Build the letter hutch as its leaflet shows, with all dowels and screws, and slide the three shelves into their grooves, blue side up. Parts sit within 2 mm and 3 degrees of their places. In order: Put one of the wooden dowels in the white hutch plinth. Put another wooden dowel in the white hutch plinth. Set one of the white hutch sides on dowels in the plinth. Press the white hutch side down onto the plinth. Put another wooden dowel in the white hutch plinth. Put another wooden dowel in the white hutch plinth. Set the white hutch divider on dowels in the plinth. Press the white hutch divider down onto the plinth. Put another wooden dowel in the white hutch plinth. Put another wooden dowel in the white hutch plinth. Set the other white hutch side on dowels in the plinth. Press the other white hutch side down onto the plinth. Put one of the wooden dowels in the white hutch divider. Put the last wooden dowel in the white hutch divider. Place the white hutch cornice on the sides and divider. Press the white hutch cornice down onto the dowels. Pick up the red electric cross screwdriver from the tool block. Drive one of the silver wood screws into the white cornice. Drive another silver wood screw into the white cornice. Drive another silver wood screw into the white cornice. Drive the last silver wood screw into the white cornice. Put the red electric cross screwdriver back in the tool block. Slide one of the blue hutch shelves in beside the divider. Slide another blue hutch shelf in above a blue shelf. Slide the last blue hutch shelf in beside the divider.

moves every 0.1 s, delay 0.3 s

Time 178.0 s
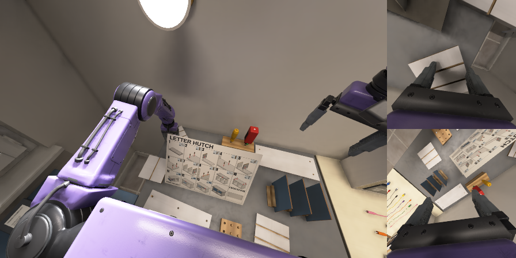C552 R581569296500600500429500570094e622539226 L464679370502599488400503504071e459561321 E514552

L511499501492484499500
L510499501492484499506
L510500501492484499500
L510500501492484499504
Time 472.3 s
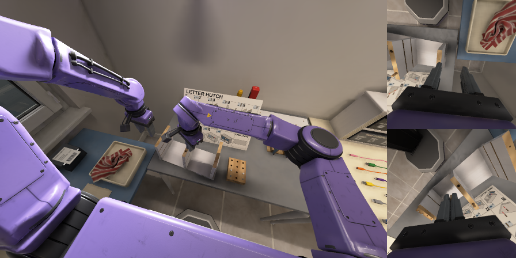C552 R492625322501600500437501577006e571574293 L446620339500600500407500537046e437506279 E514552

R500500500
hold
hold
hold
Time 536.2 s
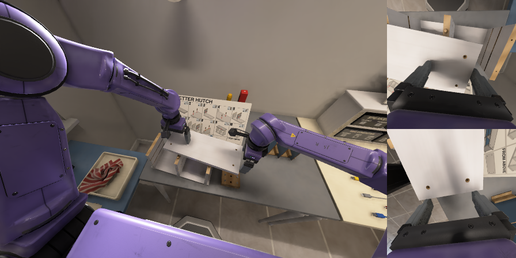C550 R552630314498600501536500593094e620572263 L481628341511599496407511536094e443515291 E512550

R487497503501499503500 L501499496
R487497503 L501499496
R487498502502499503500 L501500495499499496500
R487498502502499503500 L502500496
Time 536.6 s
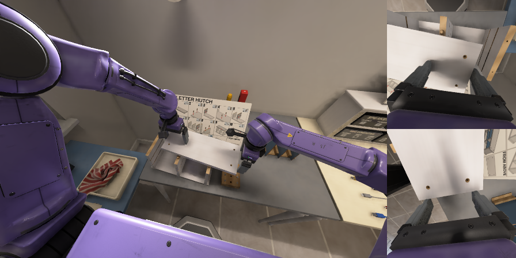C550 R550630314498600501536500593094e619572265 L478628341511599496407511535094e442514291 E512550

R488498502 L503499496
L505498497
L506499497
R492497502
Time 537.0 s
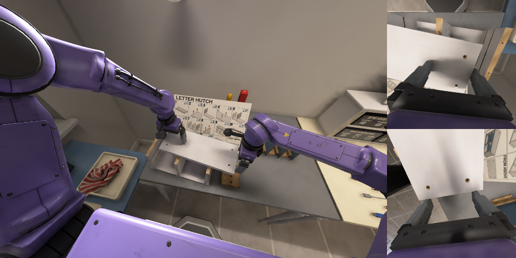C550 R548630314498600501535500594094e618572266 L476628340511599496407511534094e440514291 E512550

hold
hold
hold
hold
R492498502 L507499496
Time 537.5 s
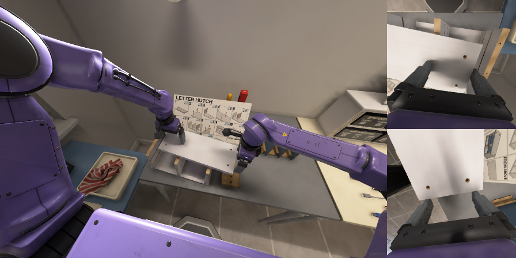C550 R547630314498600501535500594094e617572267 L475628340511599496407511534094e440514291 E512550

R491498502 L506498496499499497500
R489498502 L504498496
R488498503502499503500 L503498496
R487498503 L502499496
R487498502 L501499496
R487497503501499503500 L501500496499499496500
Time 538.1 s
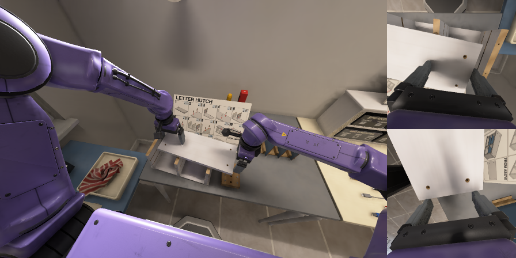C550 R546630314498600501535500594094e617572267 L474628340511599497407511534094e439514290 E512550

R487497503 L501500496
R486497502 L501500496
R487498502502499503500 L501499496499499497500
R487498502 L502499496
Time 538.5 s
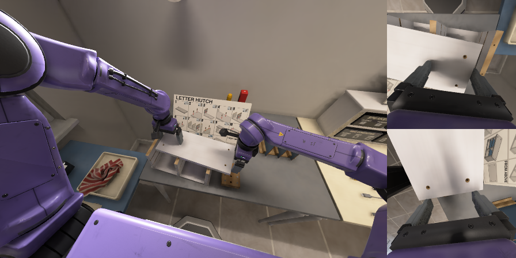C550 R544630315498600501534500594094e615572269 L472628340511599497406511534094e437514290 E512550

R487498502 L502499496
R487498503502499503500 L501499496
R486498503 L501499497
R486497502 L501500496499499496500
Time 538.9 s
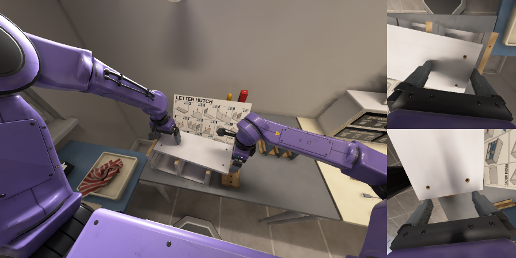C550 R542630315498600501534500594094e614572271 L469628340511599497406511533094e436513289 E512550

R487497504502498503500 L501500496
R487497504 L501499496
R487498503 L501498496499499497500
R486498502 L501499496
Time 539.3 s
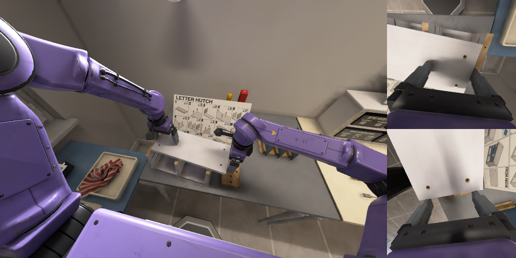C550 R539630315498600501533500594094e613572272 L467628339511599497406511533094e435513289 E512550

R486498501 L501499496
R486498501 L501499496498499497500
R487498501 L501499496
R487497504502498503500 L502500496
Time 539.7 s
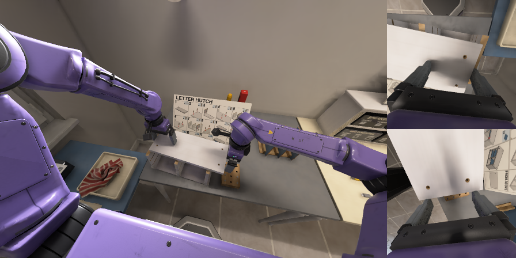C550 R537630315498600501532500595094e611572274 L464628339511599497406511532094e434513288 E512550

R487497504 L501500496499499496500
R487498503 L501500496
R486498501 L501500496
R486498501 L501499495499499497500
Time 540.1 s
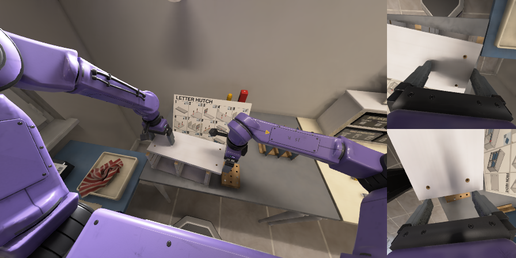C550 R535630316498600501532500595094e609572276 L462628339511599497406511531094e432513288 E512550

R486497502 L501499496
R487498502 L501499496
R487497503501499503500 L502499497
R487497503 L501500497
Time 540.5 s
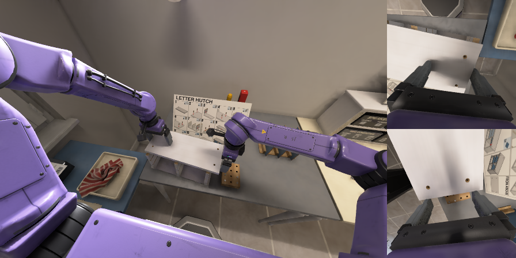C550 R532630315498600501531500595094e608572277 L459628339511599497406512531094e431512287 E512550

R487498503 L501500497
R487499503502499503500 L501500497499499497500
R488499503 L503499497
R489498503 L504499497
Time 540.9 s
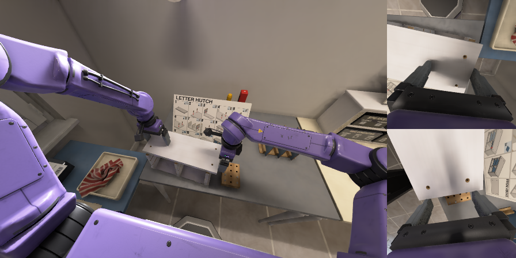C550 R530630316499600500531500595094e606572278 L457628339511599497405511530094e430512287 E512550

hold
L507500497
hold
hold
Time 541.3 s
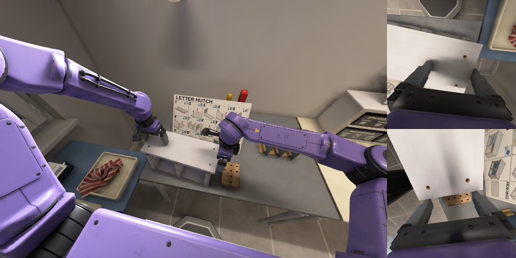C550 R528631316499600501530500595094e605572280 L455628339511599497405511530094e429512286 E512550

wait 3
R493498501
L508500497
R493499501
L507501496499499496500
R492500502 L507502496
hold
R493500502 L508501497
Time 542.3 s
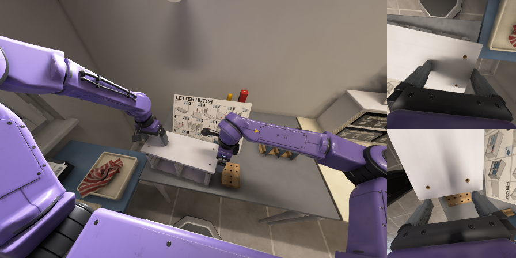C550 R528631316498600501531500595094e605572280 L455629339511599497405511530094e429513287 E512550

L509501497
L509501496
R493499501 L508501497
R493500501 L508502497
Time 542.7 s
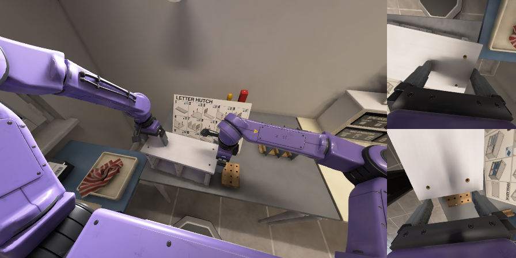C550 R528632316499600501530500595094e605573280 L455629339511599497405511530094e429513287 E512550

hold
R493501502501499503500 L508502497
L508502497
R493501502
L508502497
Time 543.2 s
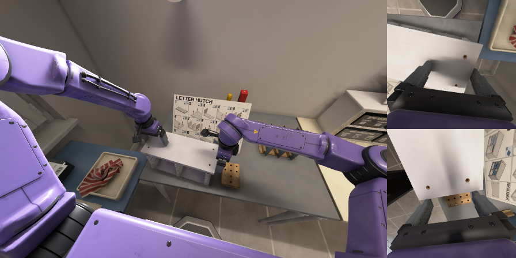C550 R528632316498600501530499595094e605573280 L455630339511599498405511530094e429513288 E512550

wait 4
L508502497
hold
hold
R493502502
L508503497
hold
R493502502
R493503503501499503500 L508504497
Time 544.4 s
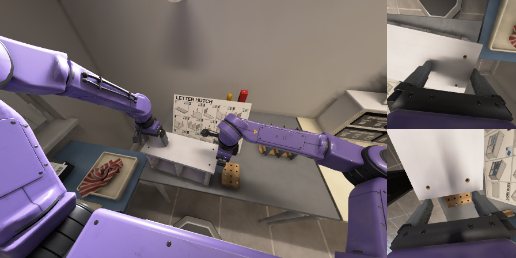C550 R528632317498600501530499595094e605573280 L455630339511599498405511530094e429513288 E512550

hold
R493503502 L508504497
L508504497
R493504502 L508505497
hold
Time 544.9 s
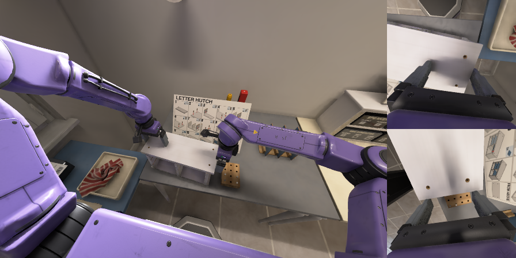C550 R528633317498600501530499595094e605573280 L455630339510599498405510530094e429513288 E512550

hold
R493502503 L508503497
hold
hold
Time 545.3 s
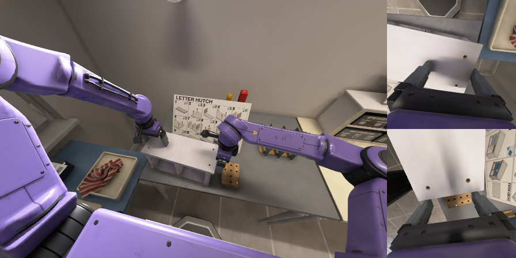C550 R528633316498600501530499595094e605574280 L455631339510599498405511530094e429513289 E512550

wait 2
R495500502 L507503497
R497500502 L506502498
R498500502 L504502498
R500500501 L503502499
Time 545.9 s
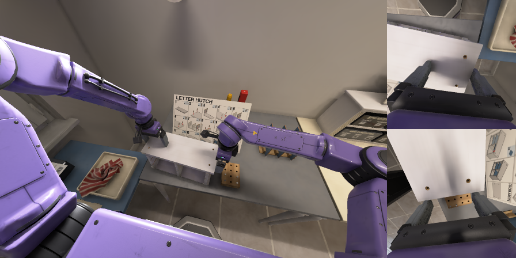C550 R528634316498600501530500595094e605574280 L455631339511599498405511530094e429513289 E512550

R501499501 L501501499
R502499500 L500500499
hold
R502500499
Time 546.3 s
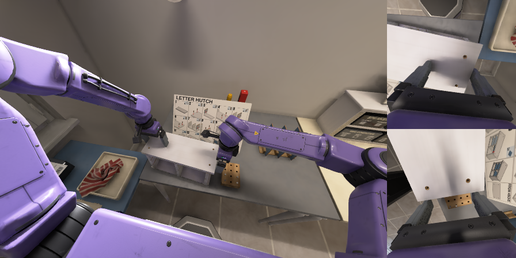C550 R528633317497600502530499595094e606574279 L455631339512599497405512530094e428514289 E512550

hold
hold
hold
R500498500 L500499500e500496504
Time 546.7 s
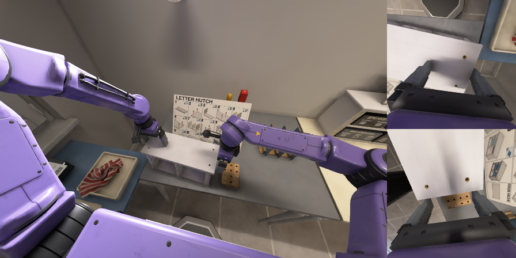C550 R529633316496600502529499596094e607574278 L455631339514599497405514529093e427514288 E512550

R500494500 L500497500e500496503
R500488500 L500494499
R499485500500500500495 L500492499
R494485501 L501488499
R489489502500500499490 L501488499500500501479
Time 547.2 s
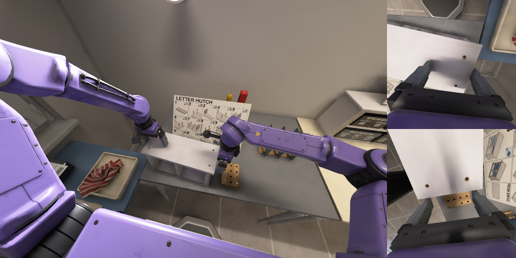C550 R529634316496600502529499596094e607574278 L454632339514599496405514529093e426514289 E512550

R482495503 L503492498500500503500
R478499505499500499493 L505497498501500505474
R477501506499501499500 L506501499501501506500
R477502506499501498493 L507502499501501506480
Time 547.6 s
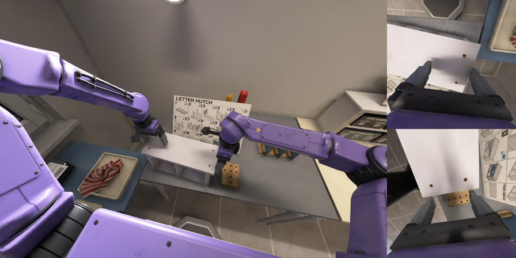C550 R526629317496600502529499596082e603572281 L455628338513599497405514529072e427512286 E512550

R477501505 L506502499501500506500
R476501505500500499493 L506502498502500505491
R478501505500500499500 L505503498502500504500
R481502504 L504504498501501503500
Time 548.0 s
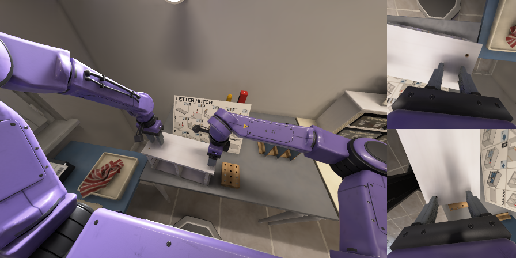C550 R517629319498600500530500595068e595571287 L457628338506600498405506530033e435511286 E512550

R487503503 L502504500
R493504503500500500500 L501504501500500501500
hold
hold
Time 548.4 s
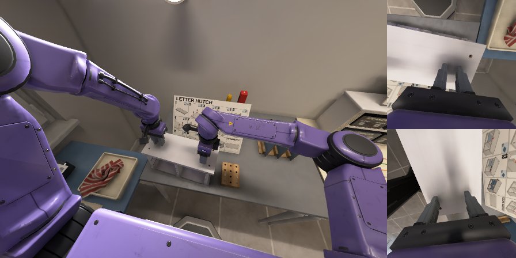C550 R510629321500600500530500595061e589571290 L459629337501600500405501530024e439511286 E512550

hold
hold
hold
R500501500 L500501500
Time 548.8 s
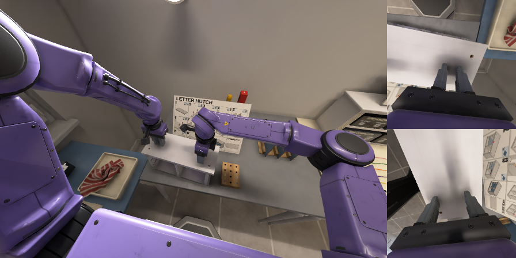C550 R509631321500600500530500595061e587571291 L459630337500600500405500530024e440511286 E512550

R501502500 L501502500
R501502500 L501503500
R500502501 L500502500
R499502500 L499502500
R499502500
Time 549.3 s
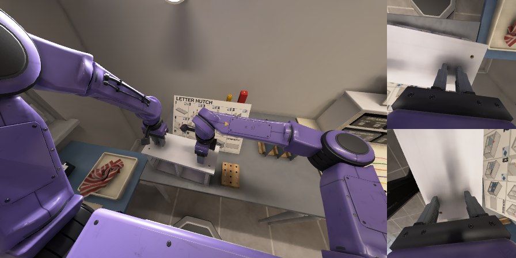C550 R509631321500600500530500595061e587572291 L459631337500600500405500530024e441512287 E512550

R500502500 L500502499
R500502500 L500502499
R500503500
R500500500 L500500500
hold
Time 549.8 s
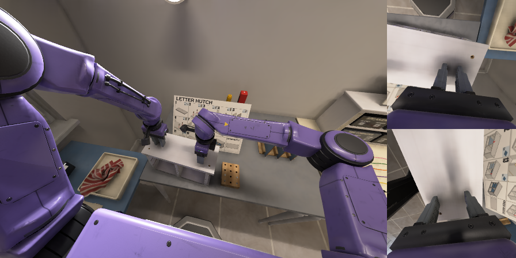C550 R509632322500600500530500595061e587572291 L459631338500600500405500530024e441512287 E512550

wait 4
R500501500 L500501499
hold
R500502500 L500502499
R500503500
L500503499
hold
